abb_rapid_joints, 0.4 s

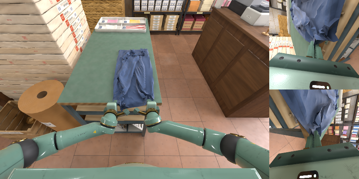R joints 31 23 -77 92 -9 -77 22, 487 -91 842, 87 -1 -49, 49 0 87, 4. L joints 28 29 -74 95 -12 -73 21, 482 122 842, 87 -1 -49, -49 0 -87, 4. Torso joints 412. Base. Head 0 52. Camera 118 0 1442, 62 0 -79, 0 -100 0
T_ROB_R: MoveAbsJ [31.4,23.4,-77.0,91.6,-8.9,-76.9,22.2], vmax, fine, tool0;
T_ROB_R: g_MoveTo 3.6;
T_ROB_L: MoveAbsJ [28.3,28.5,-73.9,95.2,-11.6,-72.7,20.5], vmax, fine, tool0;
T_ROB_L: g_MoveTo 3.9;
Set_torso [412.0];
Set_base [0.0,0.0,0.0];
Set_head [0.0,51.9];

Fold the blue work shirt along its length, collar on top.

T_ROB_R: MoveAbsJ [30.6,26.1,-73.0,103.0,1.8,-84.6,15.6], vmax, fine, tool0;
T_ROB_R: g_MoveTo 0.3;
T_ROB_L: MoveAbsJ [29.1,31.2,-71.5,105.4,0.7,-80.4,14.5], vmax, fine, tool0;
T_ROB_L: g_MoveTo 2.0;
Set_base [0.0,0.1,0.0];
Set_head [0.1,51.9];
